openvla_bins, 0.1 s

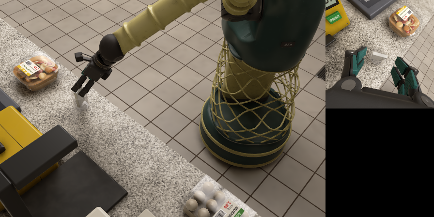R -286 -93 1255, -56 42 71, 27 -72 64, 76. Camera 1821, 1 -66 -75

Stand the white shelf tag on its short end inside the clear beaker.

131 119 117 128 128 128 173
